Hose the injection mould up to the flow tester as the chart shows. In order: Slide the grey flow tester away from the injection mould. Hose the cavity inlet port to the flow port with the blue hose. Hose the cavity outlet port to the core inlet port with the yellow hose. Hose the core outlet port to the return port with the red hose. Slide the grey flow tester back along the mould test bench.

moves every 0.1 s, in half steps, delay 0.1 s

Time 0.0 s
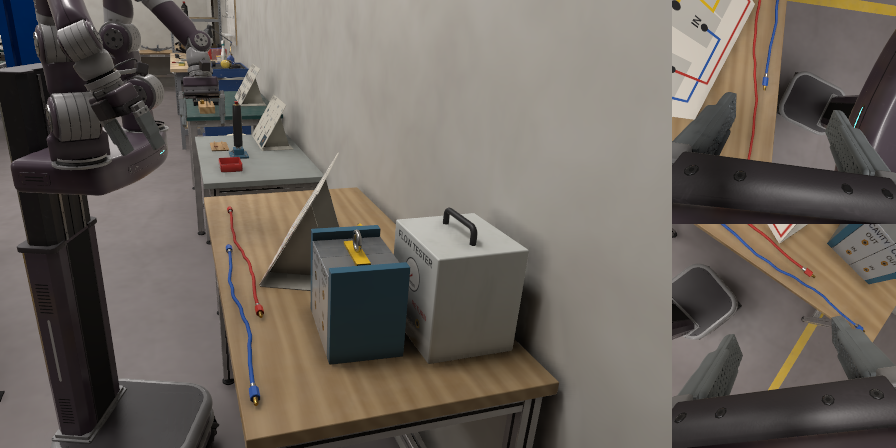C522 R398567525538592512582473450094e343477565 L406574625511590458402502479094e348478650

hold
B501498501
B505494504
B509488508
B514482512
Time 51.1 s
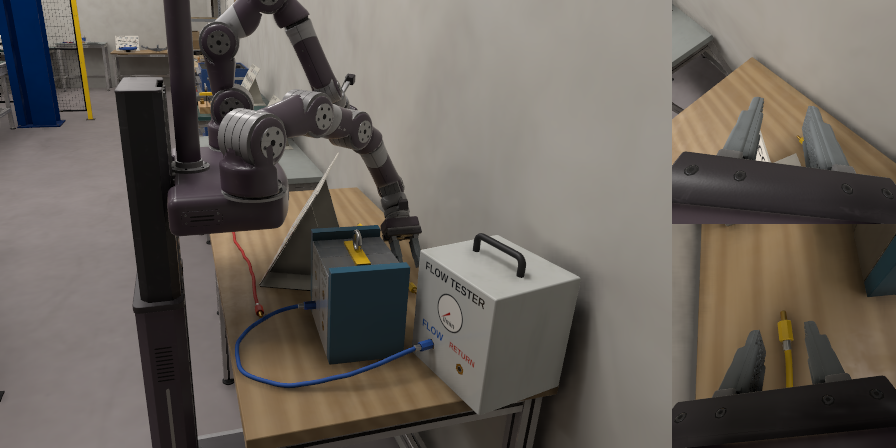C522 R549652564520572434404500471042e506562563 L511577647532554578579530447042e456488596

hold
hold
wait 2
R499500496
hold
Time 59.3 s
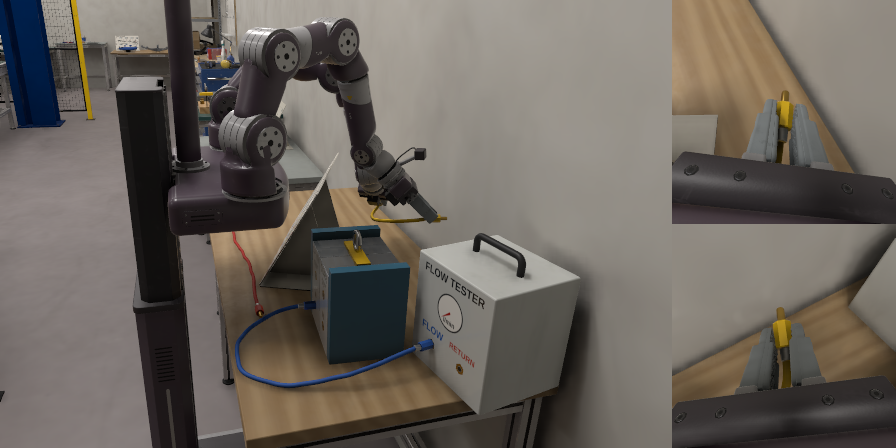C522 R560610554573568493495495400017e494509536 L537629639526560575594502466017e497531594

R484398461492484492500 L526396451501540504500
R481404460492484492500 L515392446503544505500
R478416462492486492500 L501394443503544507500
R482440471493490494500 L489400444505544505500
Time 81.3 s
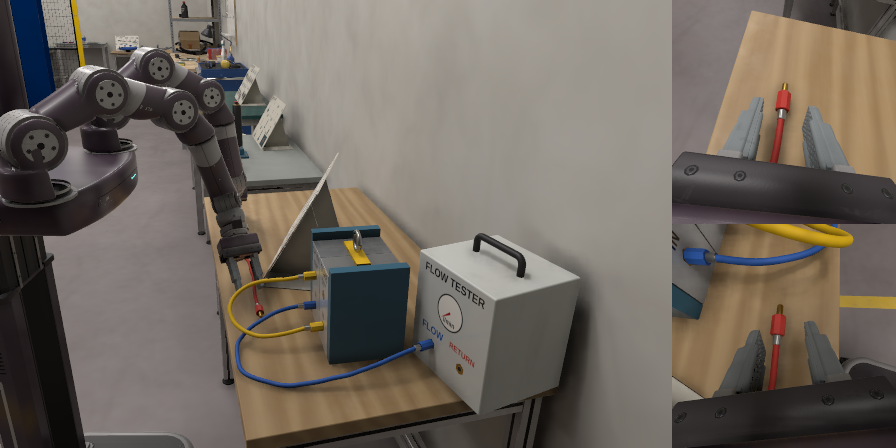C522 R451653531533573440413500451042e409549543 L410652687477558578596500528042e407553628

R500498496
hold
hold
hold
R502506496500500500497 L496504506500498500497
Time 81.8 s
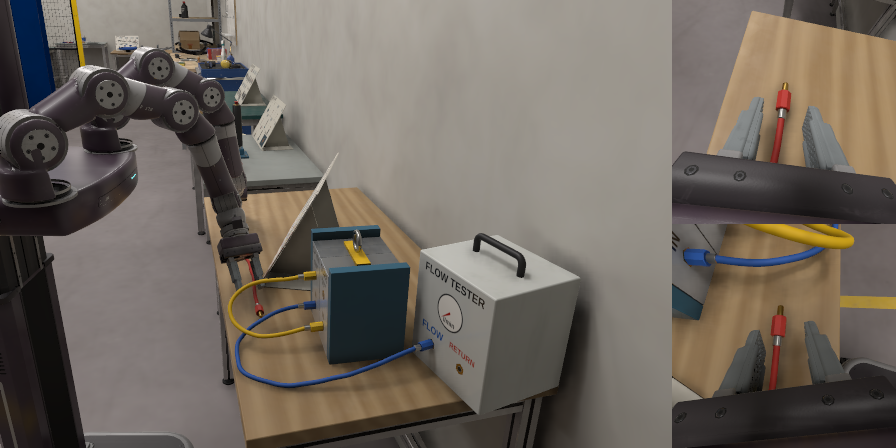C522 R451652531533573440413500451042e409549543 L410652686477558578596500527042e407553628

R508516490 L494510516
R516528484 L490520528502500500500
R520538480 L489530536
R516538484 L490532532
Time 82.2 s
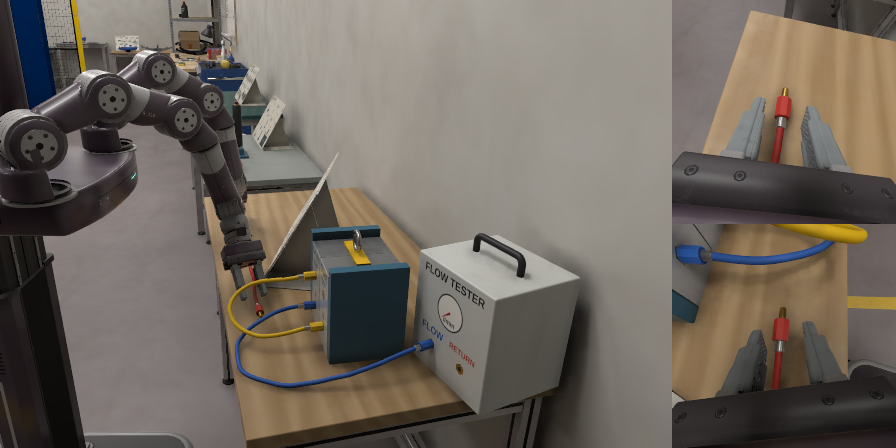C522 R454657529533573440413500451039e411553542 L408656692476557579596501528039e406557630

R510532488 L490528522500502498500
R504522492 L494520510
R500510494 L496510502
L498504498
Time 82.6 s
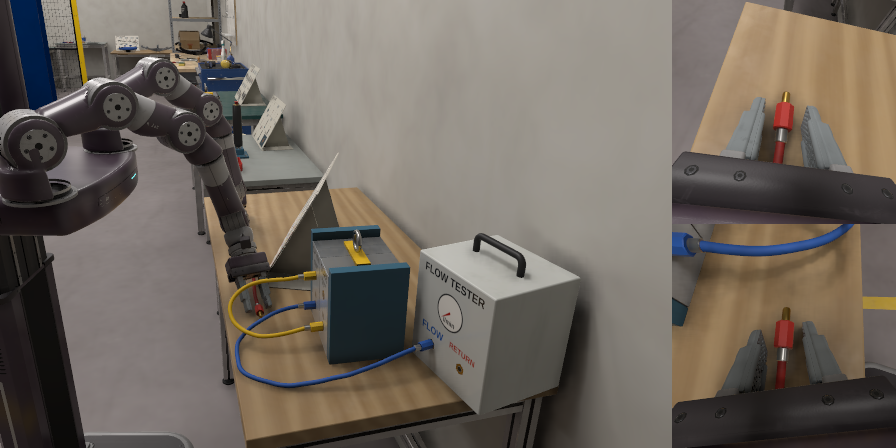C522 R456663527533573440413500451039e413560540 L407662696477557579596500528039e403564634

hold
L500502498
R500506496500500502461 L500502498500500500461
hold
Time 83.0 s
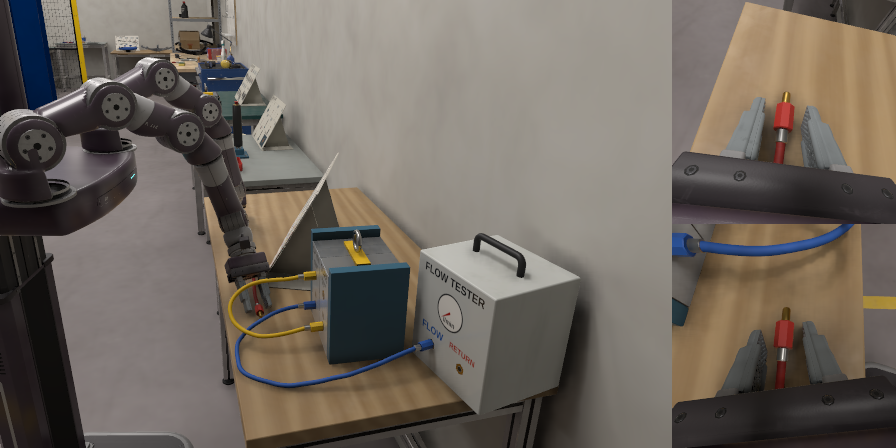C522 R456663527534573440413501451039e412560540 L407662696477557579596500528037e403565634

hold
hold
hold
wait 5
R492494494 L498490498
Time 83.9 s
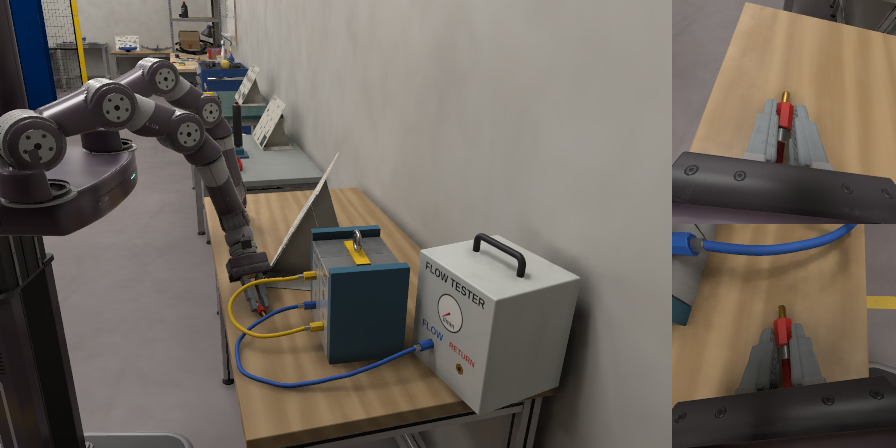C522 R457663527534573441413501451017e413560540 L407662696477557579596500528017e404565634

R492476494 L498476498
R494442496 L502450492500504502500
R490414494 L506428482500508502500
R488398496 L515416464500514504500
